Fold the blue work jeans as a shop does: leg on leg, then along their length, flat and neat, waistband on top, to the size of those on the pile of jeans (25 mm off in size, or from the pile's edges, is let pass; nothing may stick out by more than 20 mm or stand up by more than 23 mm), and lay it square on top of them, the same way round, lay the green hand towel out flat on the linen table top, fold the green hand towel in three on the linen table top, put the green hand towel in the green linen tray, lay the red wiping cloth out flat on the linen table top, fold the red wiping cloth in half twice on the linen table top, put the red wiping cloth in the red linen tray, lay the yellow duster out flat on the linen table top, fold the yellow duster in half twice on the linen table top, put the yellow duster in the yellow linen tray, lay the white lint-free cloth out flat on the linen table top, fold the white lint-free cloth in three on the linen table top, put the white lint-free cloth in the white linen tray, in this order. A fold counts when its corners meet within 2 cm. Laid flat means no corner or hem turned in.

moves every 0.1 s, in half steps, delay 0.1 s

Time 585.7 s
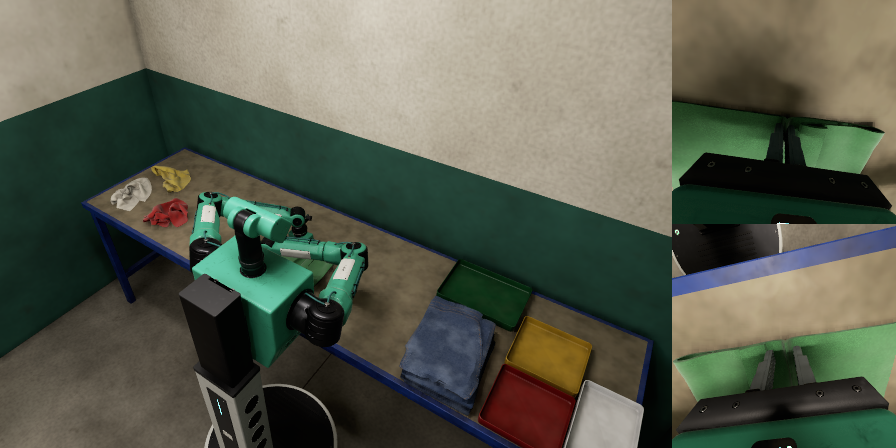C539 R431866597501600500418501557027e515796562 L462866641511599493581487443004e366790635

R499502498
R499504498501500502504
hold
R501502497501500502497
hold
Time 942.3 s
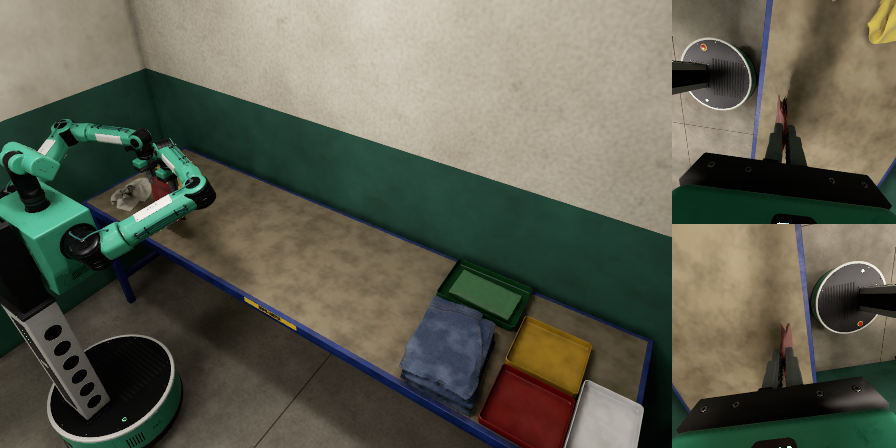C539 R322794666500600499443499418006e374740589 L291794687500600500556500583006e201744708

hold
B500497500
B500492500
B501486500
B501481500
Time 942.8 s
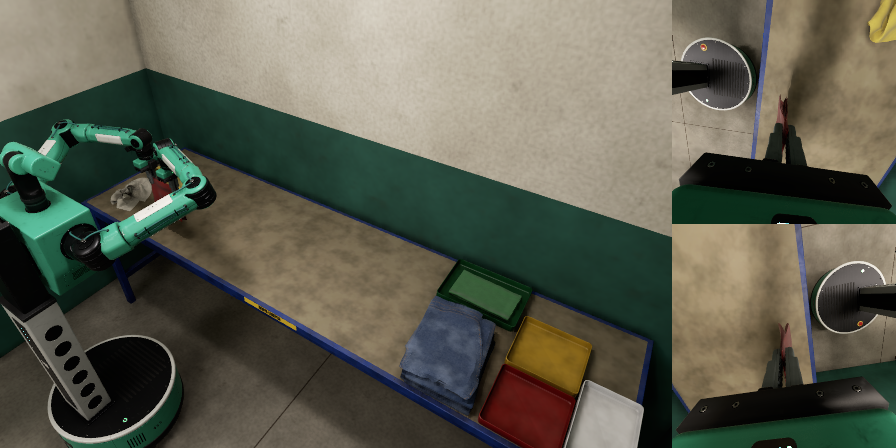C539 R323794665500600499443499418006e375740588 L292794686500600500556500583006e202744707

B501475500
B501469500
B502464500
B502459500
B503454499
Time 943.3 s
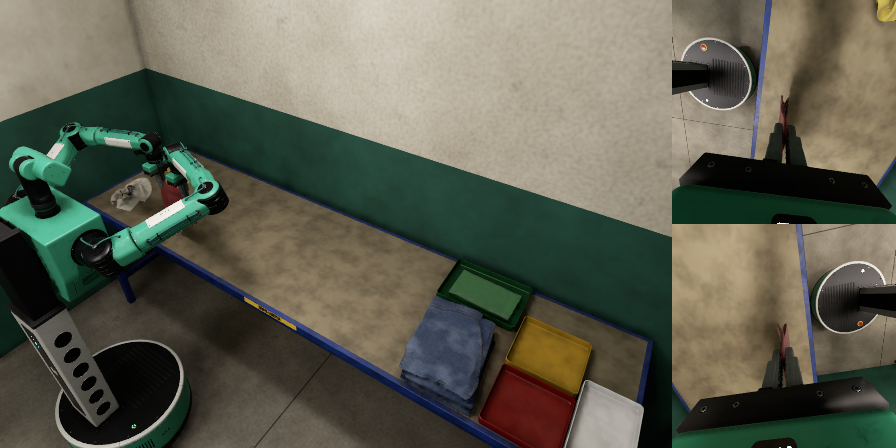C539 R337794657500600499443499418006e387740581 L306794677500600500556500583006e214744700

B503451499
B503446500
B502442500
B503438500
B503435499
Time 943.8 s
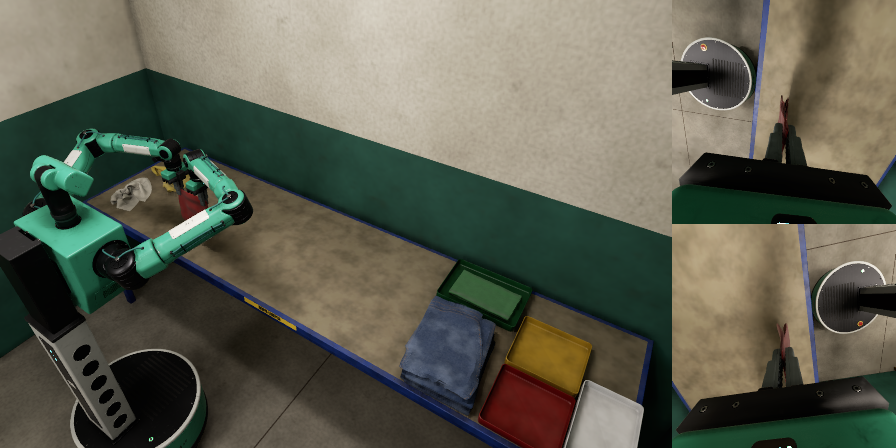C539 R362794642500600499443499418006e411740566 L331794662500600500557500582006e238744685

B503432500
R502500496 B503431500
B504429499
B504427499
B504426500
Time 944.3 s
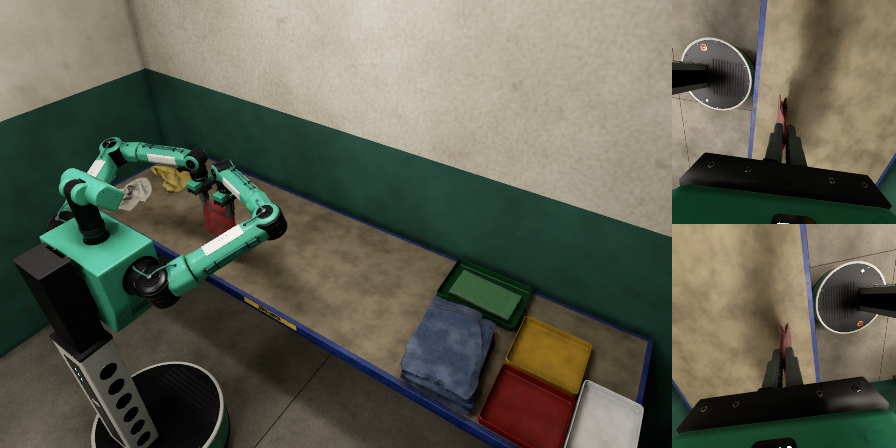C539 R394794622500600500443499418006e442740547 L363794643500600500557500582006e269744666

B504426500
B504426499
B504425499
B503427500
B503428500
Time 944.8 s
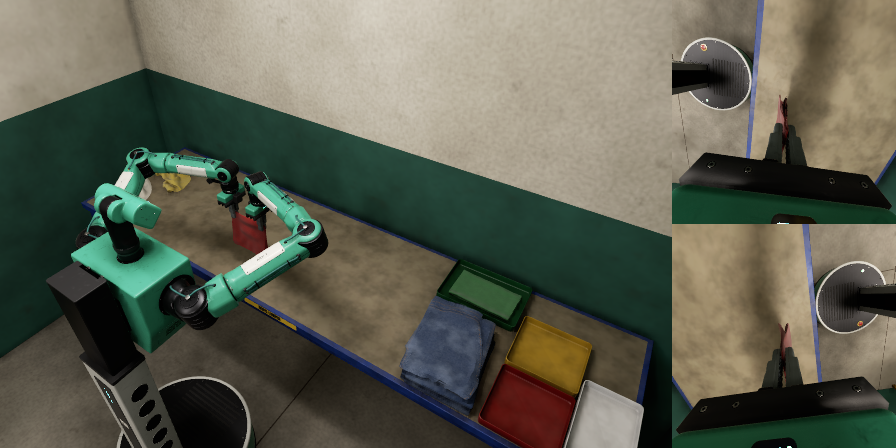C539 R429794601500600500443499418006e477740525 L398794621500600500557500582006e304744645

B504430500
B504432499
B503435499
B503437500
B503441500
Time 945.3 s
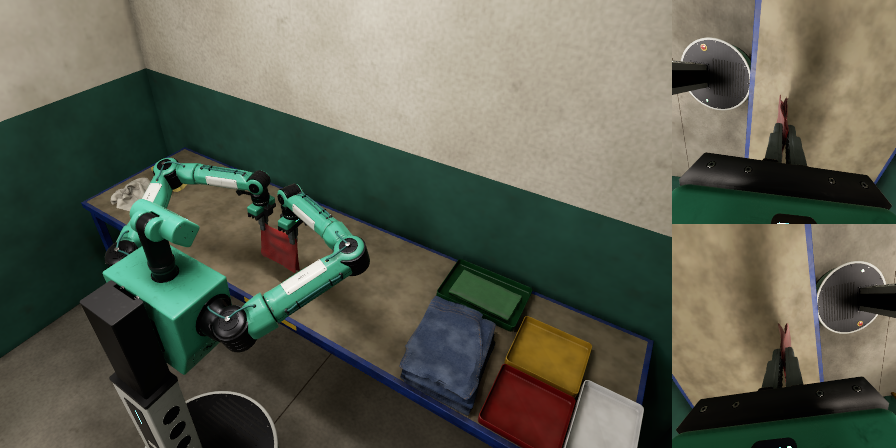C539 R460794581500600500443499418006e509740505 L430794602500600500557500582006e336744625

B503445499
B502448500
B502453500
B502457500
B502463500
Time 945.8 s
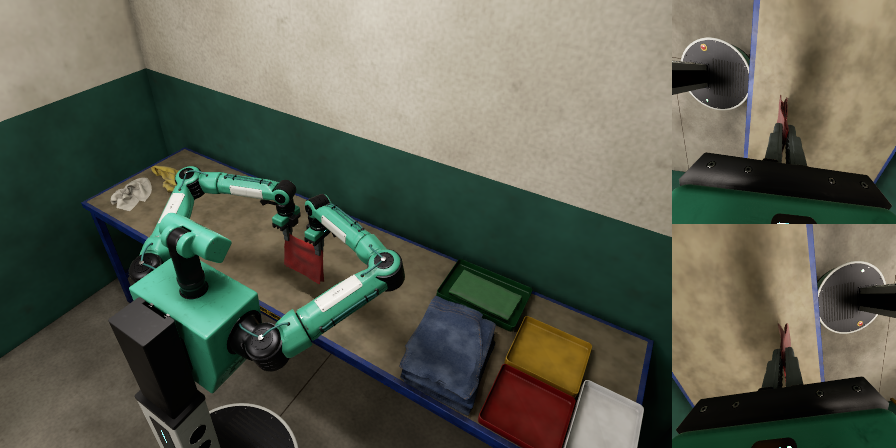C539 R483794567499600500443499418006e534740490 L452794588500600500557500582006e361744610

B502468500
B502474499
B501479500
L496498501 B500484500
B500490500
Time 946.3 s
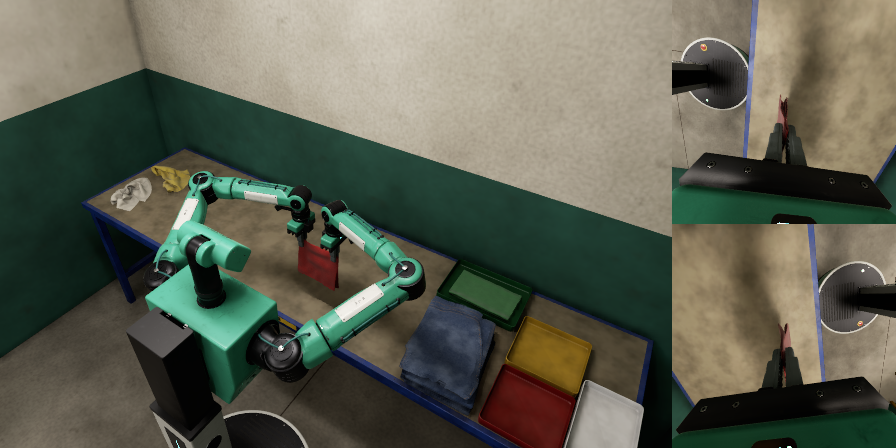C539 R498794558499600500443499418006e548740481 L467794579500600500557500582006e376744601

B500496500
B501497500
B501493500
B501487500
B501481500
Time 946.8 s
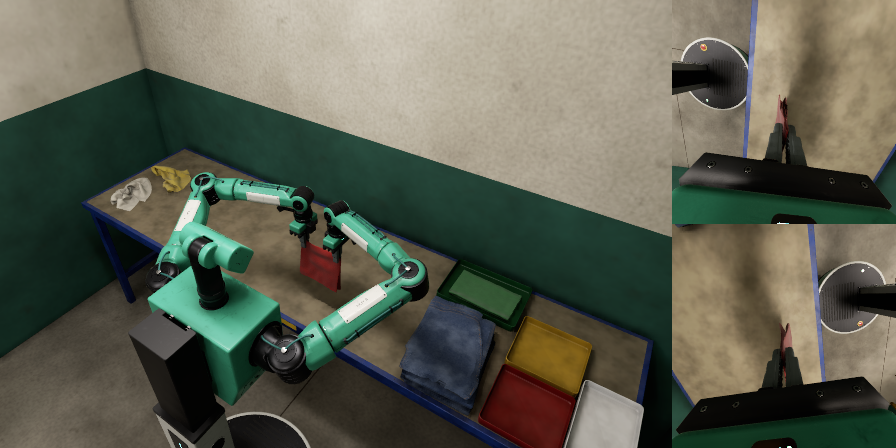C539 R500794557500600499443499418006e551740479 L469794578500600500557500582006e379744599

B501476500
B501470500
B501465500
B502461500
B503456499
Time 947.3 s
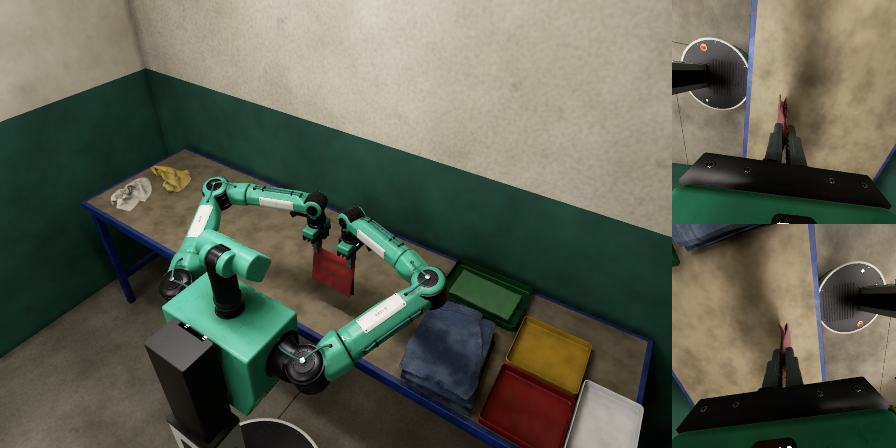C539 R511794549500600499443499418006e563740471 L481794570500600500557500582006e391744592

B503451499
B502446500
B502443500
B503439500
B504436500
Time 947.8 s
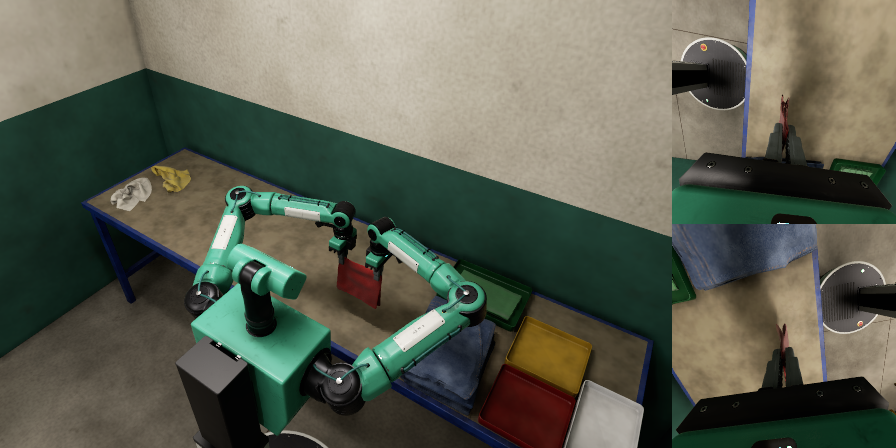C539 R538794533500600499443499418006e586740457 L507794554500600500557500582006e414744577

B504433499
B503431499
B503429500
B504428500
B504425499
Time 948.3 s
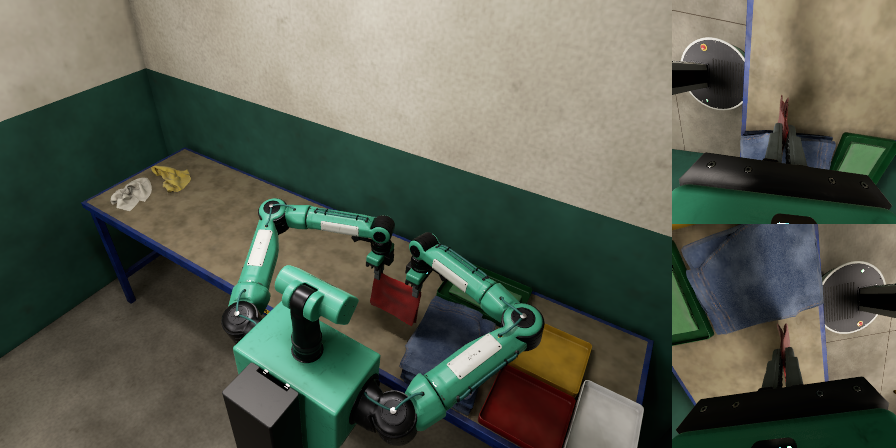C539 R569794513500600499442499418006e617740437 L539794534500600500557500582006e445744558

B503425499
B503426499
B504426500
B504426500
B504428499
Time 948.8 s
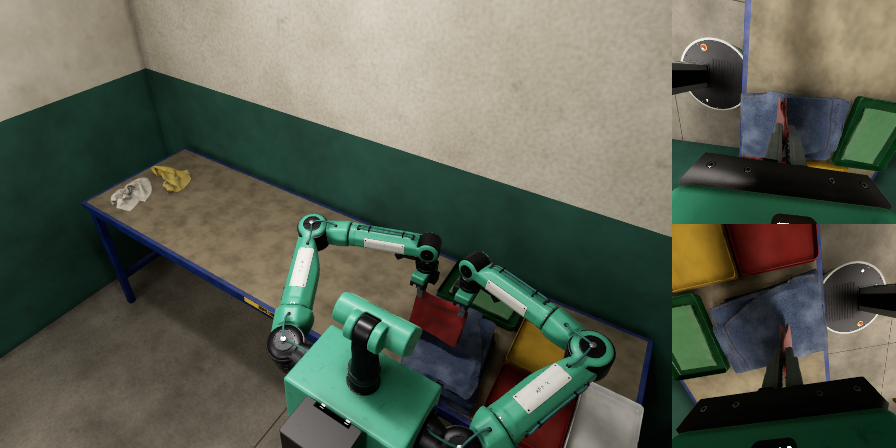C539 R604794491500600500442499418006e651740415 L573794512500600500557500582006e480744537

B504428499
B503431500
B503434500
B503436499
B503439499
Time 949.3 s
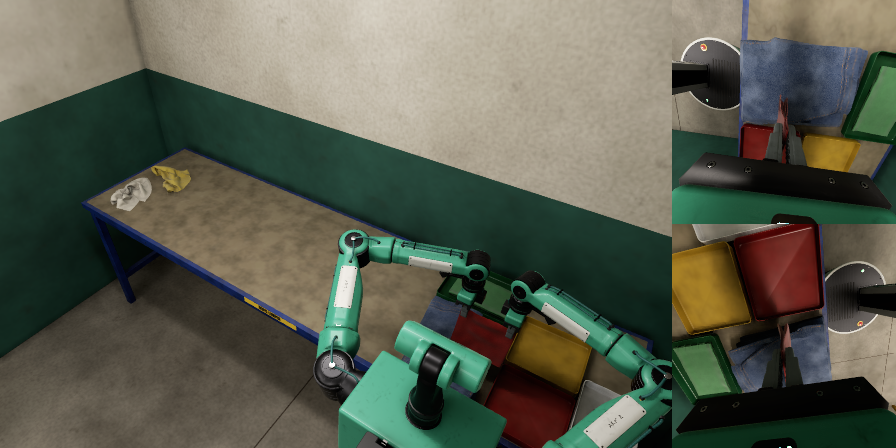C539 R636794471500600500442499418006e684740395 L605794492500600500558500582006e512744517

B503443500
B503446500
B503451500
B502456500
B502460500
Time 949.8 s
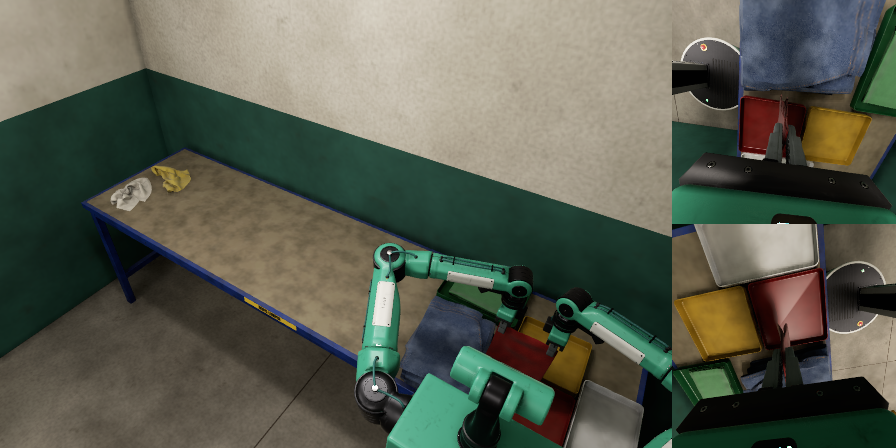C539 R661794455499600500442499419006e709740379 L630794477500600500558500582006e538744501

B502465500
B501471499
B501476499
B501482500
B501487500
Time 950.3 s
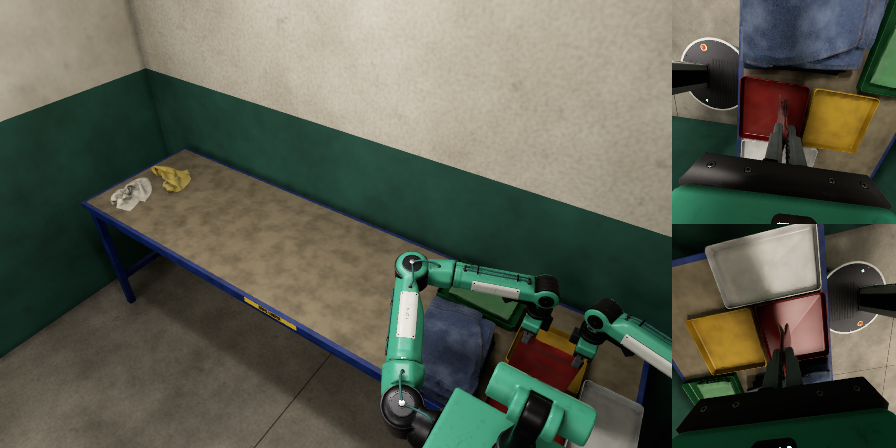C539 R675794446499600500442499419006e724740369 L644794467500600500558500582006e553744491

B500493500
hold
hold
hold
hold
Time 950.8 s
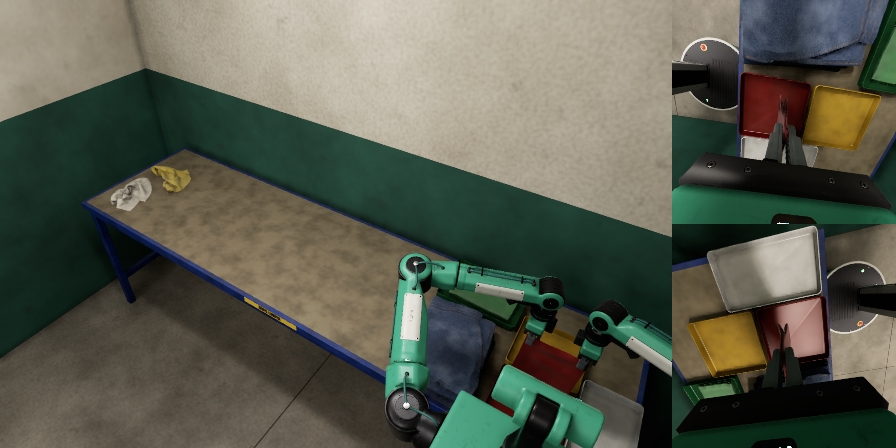C539 R676794445500600500442499419006e727740367 L646794466500600500558500582006e556744489

hold
R493502490 L493502490
R486506480 L486506480
R478510472 L478510472
R474512467 L476512466
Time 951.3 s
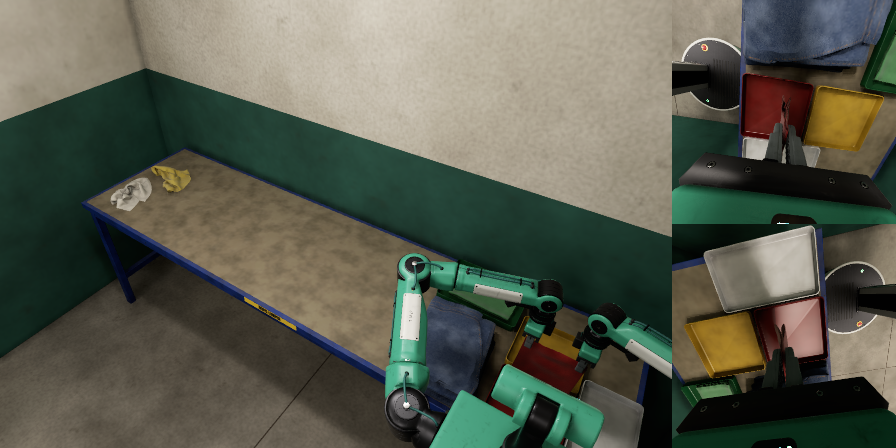C539 R675795443500600500442500419006e728741367 L644795464500600500558500582006e555744489

R475512464500498500500 L475512464500498500500
R475512464 L473512465
R475512464 L472514464
R473512465e501498494 L475514464e491502501
R473512465500498500500 L475514464e493500500
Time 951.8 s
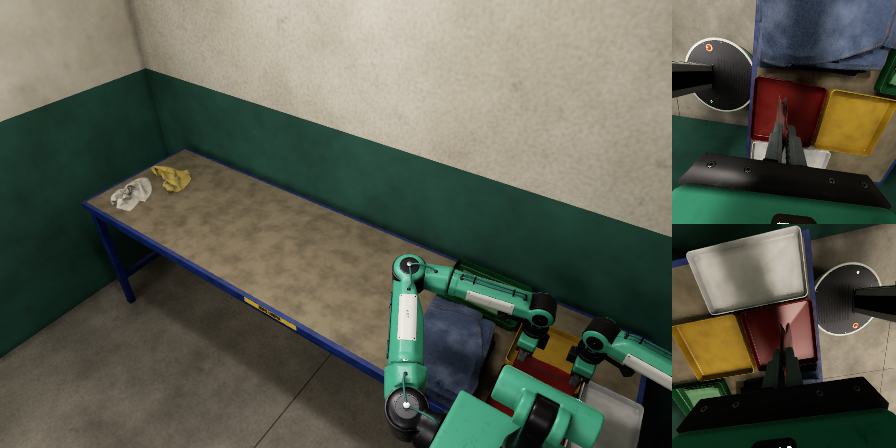C539 R668799434500600500443500418006e729742364 L637799455500600501557499582006e552746490

R475512464 L475512464e494502502
R475512464 L475512464500498500500
R476512466 L475514464
R476514466 L473516465
R476514466500498500500 L473514465
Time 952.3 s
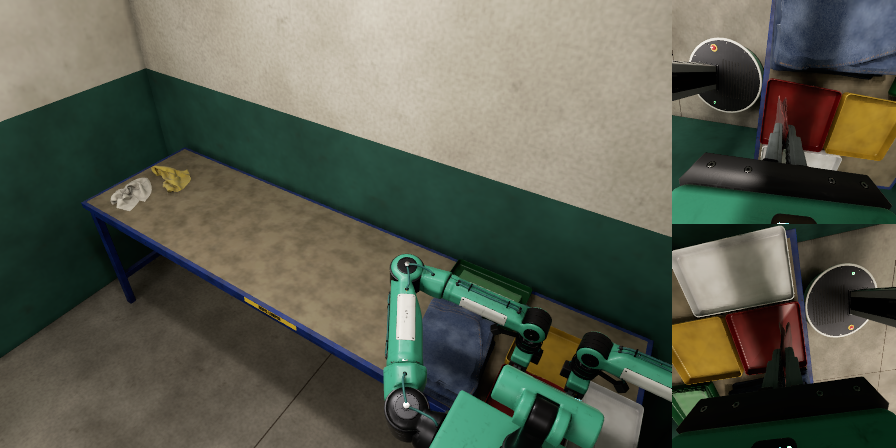C539 R661803425500600500443500418006e730741362 L631804445500600501556499583006e550746490

R476516466 L476516466
R476518466 L476520466498500501500
R479522466 L477522467
R480522468 L478522469
R480522468 L478524469e503504500
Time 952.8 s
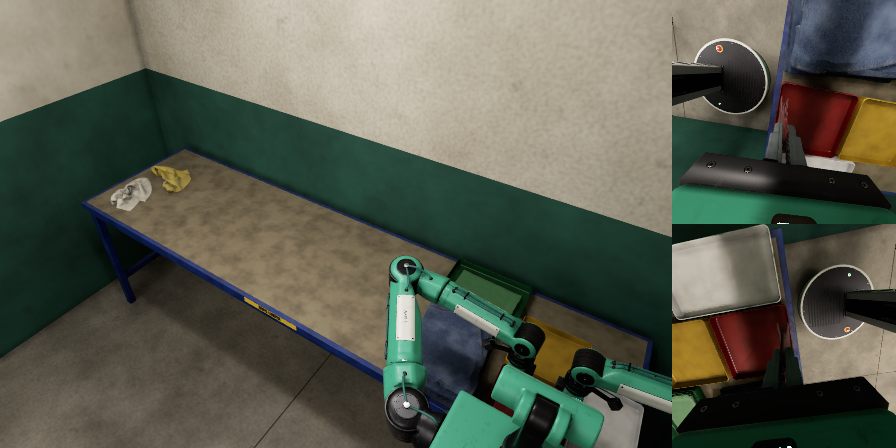C539 R655809416500600500444500417006e730743362 L625809437500600500556500583006e550748491

R477524467e499504506 L478524469
R480526468 L478524469
R481526469 L479526471
R484532477 L485532479
R492538489 L492536489
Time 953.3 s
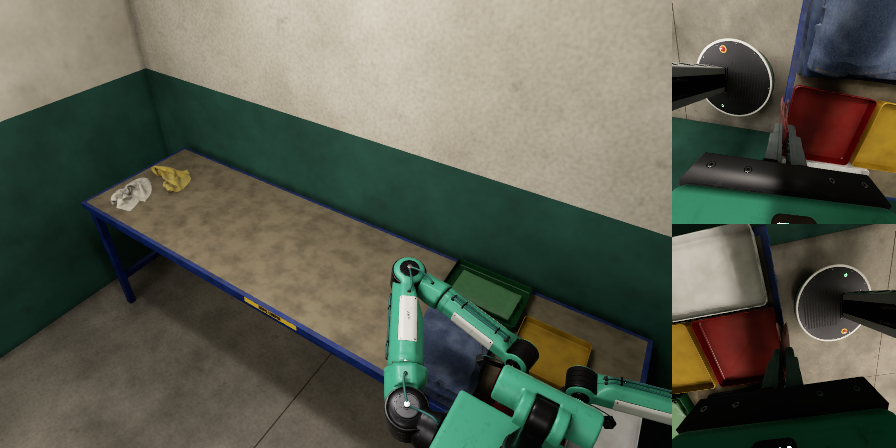C539 R650816408500600500444500417006e730745364 L619817429500600500556500583006e551750491

R502536503496500501500 L501536502498500501500
R510528515495500503500 L510530515495500503500
R517518524492500506500 L516518526492500506500
R520508528490500507500 L519508531490500507500
R522504531490500507500 L520504532490500507500
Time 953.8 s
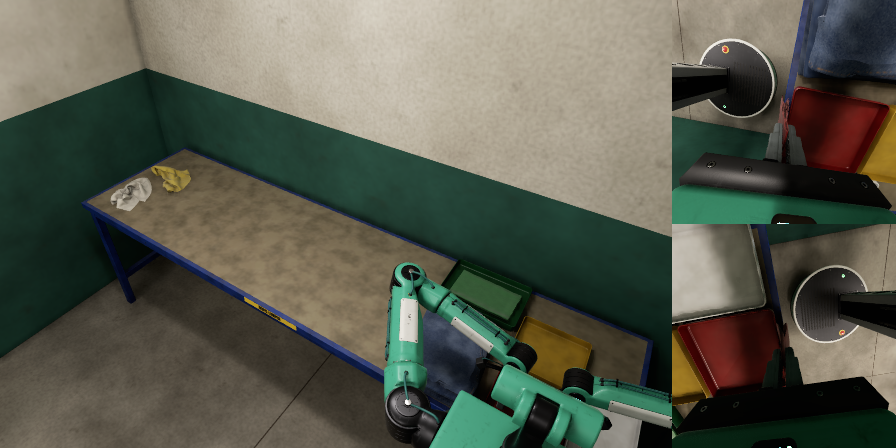C539 R652824412497600495444494417006e731751366 L622824433497600496556506583006e552756492

R522506531490500507500 L522504531490500507500
R522510531490500507500 L522508531490500507500
R522512531492500506500e497512510 L521512529490500507500
R521516529491500504500 L520516528492500506500
R518520526491500504500 L520518528493500505500
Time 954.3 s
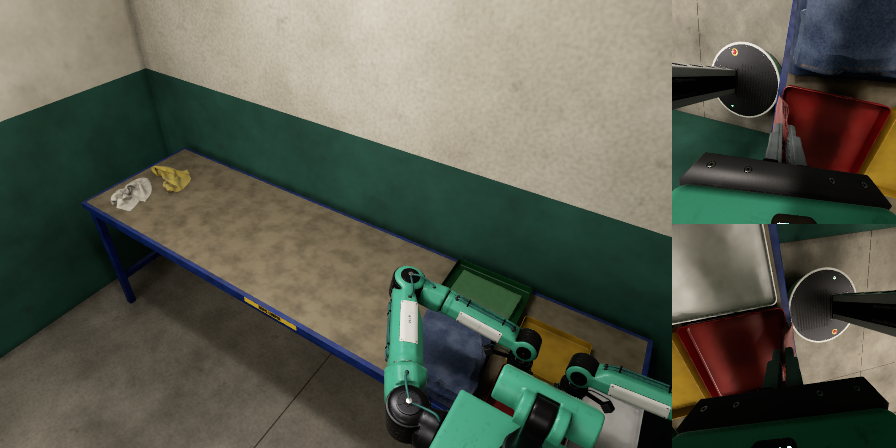C539 R659826421490599486445483418006e731756366 L628827441490598486555517582006e552760493

R517522527492500506500 L518520529492500506500
R517520527493500505500 L517520527492500506500
R515514521495500503500 L515518521494500502500
R510510515497500502500 L510512515496500501500
R505504507498500501500 L505504507
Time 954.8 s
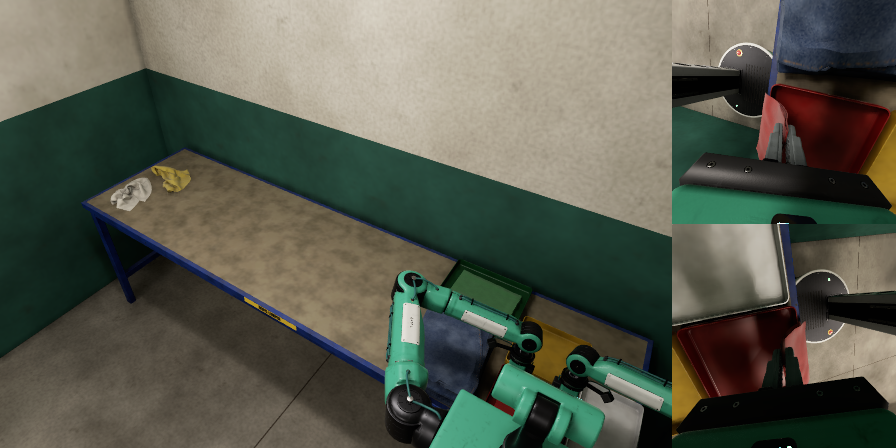C539 R663832428486597479446474420006e730761370 L632832449486597479555525580006e554765493

hold
hold
hold
hold
R502504503 L502504503498498501500
R506510508498500501500 L506510508
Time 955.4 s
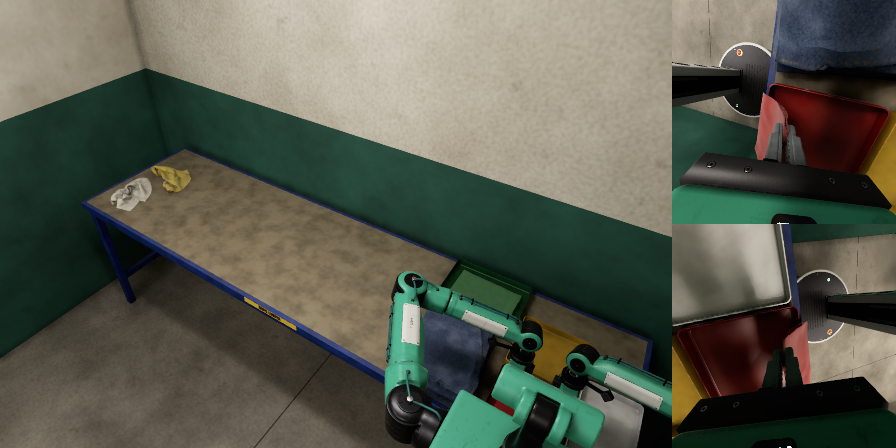C539 R664832428486597478446474420006e730761370 L633833449486597479555526580006e554766493

R509518513495500503500 L508516511497500502500
R510520515495500503500 L510520515495500503500e514510500
R512522516495500503500 L512522516495500503500
R512520516495500503500 L512520516495500503500
R510520515495500503500e490514517 L510520515495500503500
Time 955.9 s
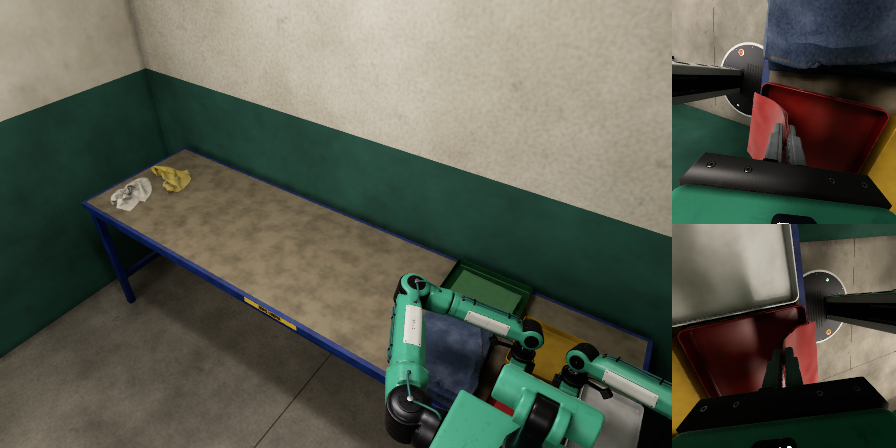C539 R666837432483595475447470421006e729765372 L636838453484595475553530579006e557769492

R510520515495500503500e490512517 L512522516495500503500
R512520516495500503500 L510522517495500503500
R510522517495500503500 L510522517495500503500
R510522517497500502500 L510522515495500503500
R510522515497500502500 L510520515497500502500
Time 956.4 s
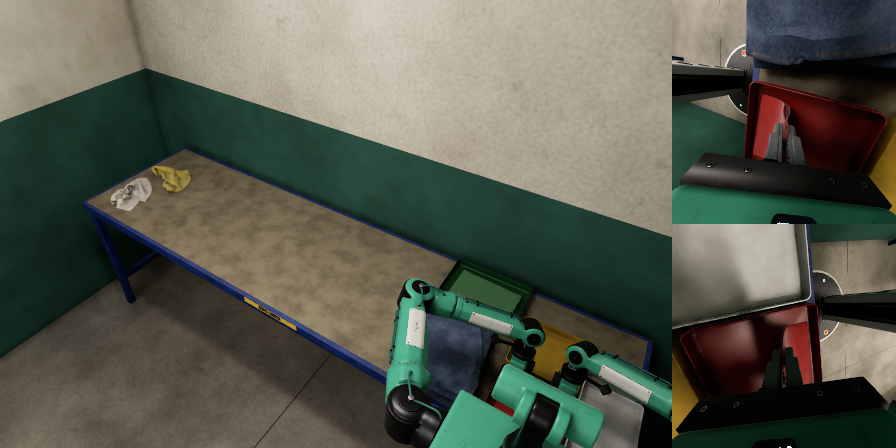C539 R669843437480593470448464423005e727769376 L639844458480593470552536577006e560773491

R510522515495500503500 L510520515497500502500
R510522515495500503500 L509522516495500503500
R509522513497500502500 L510522515495500503500
R509522513497500502500 L509524513495500503500
R510522515495500503500 L509524513495500503500
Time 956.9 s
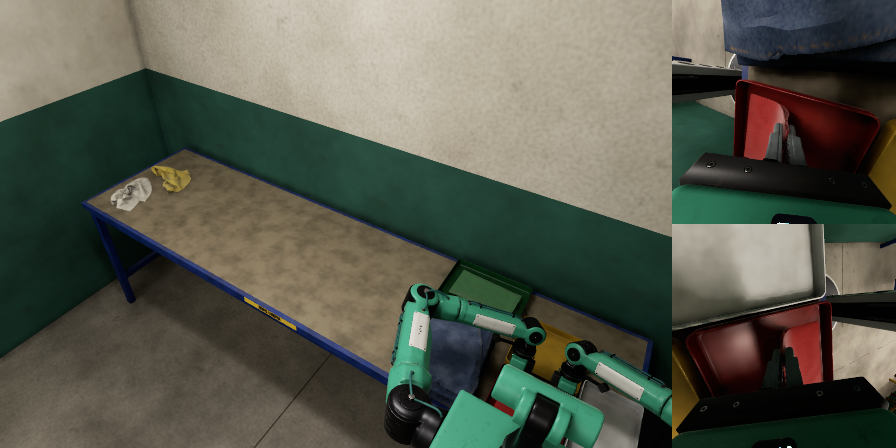C539 R672849441477591466449459424005e724774379 L641850462477591466551541576006e564778490

R510522515495500503500 L510522515497500502500
R509522513495500503500 L510522515497500502500e524512493
R509524513e484516519 L508522514495500503500
R509524513497500502500e481514521 L508522514495500503500
R510522515495500503500 L509522513497500502500
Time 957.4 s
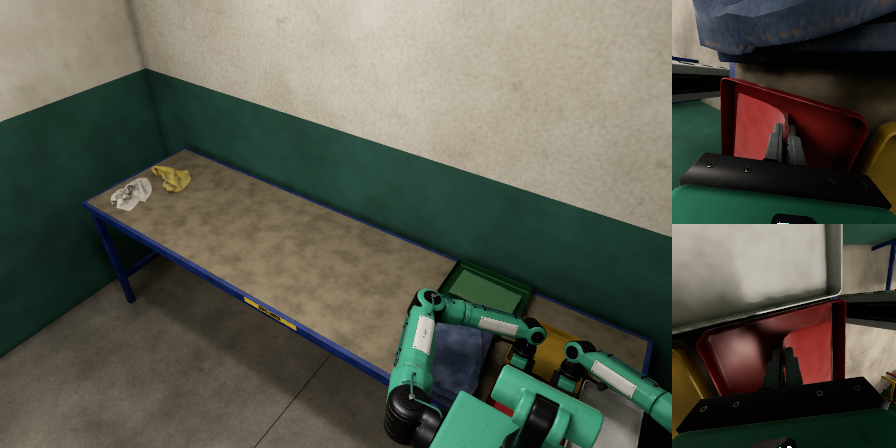C539 R675857446474589462451454426005e721780383 L645857467474589462550546573006e569782489

R509526513 L509524513497500502500
R509524513496500501500 L509524513497500502500
R511516512 L509516513
R507510510 L507508510
L502502503
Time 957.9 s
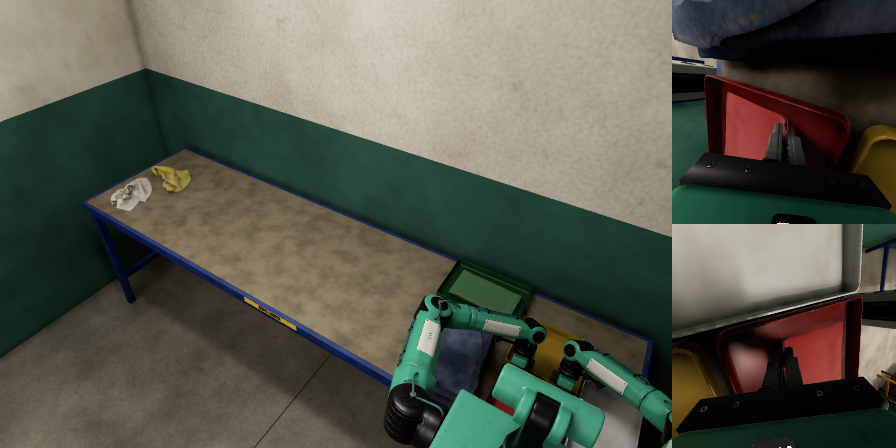C539 R678863450472586458451450428005e716784387 L648863471472587458548550572006e574786486

L500500500
hold
hold
R500498500500500500506 L499498498500500500505
R500496500502500499507 L502496499500500500506
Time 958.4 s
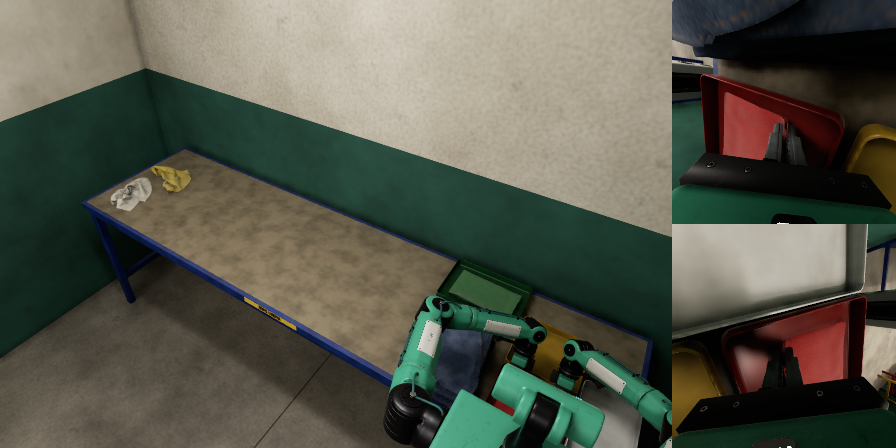C539 R679863451473587458451450428005e716785388 L648864472472587459548550572006e575787486

R500496500 L503496500502500499500
R500494500502500499506 L503494500502500499506
R500494500 L502494499503500500500
R501496502503500498500 L502496499504500499500
R505498504509500496500 L504498502508502494500
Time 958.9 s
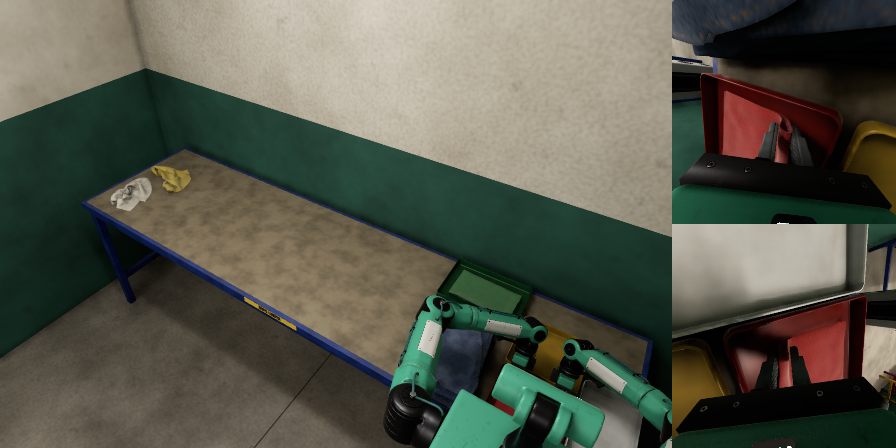C539 R679863451473587459451451428018e716784388 L649863472472587460549549572018e575786486

R506498505516500491500 L506498508515500490500
R506496508518500487500 L507498510518500487500
R506498508518500487504 L506498508518500487504
R507498510518500487500e510482493 L504498509518500487500
R507498510518500487497e508482494 L505498511518500487497e490486507
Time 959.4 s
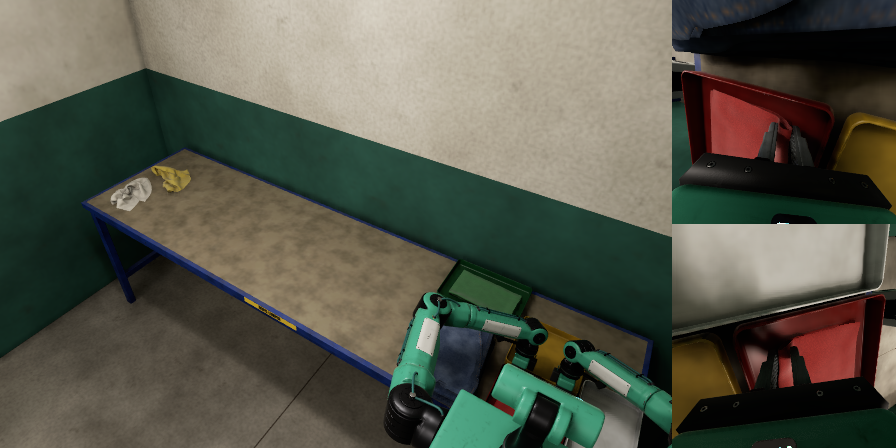C539 R681863453481594471448465422023e719781385 L651863474480594471552535578022e572783487

R505496511518500487500e507486493 L507498510518500487500
R506494508517500490500e507488493 L507492507518500487500
R504482502513500491500 L502482503513500491500
R502468499510500493503 L498466501508500494503
R499460498507500495500 L497458500507500495500
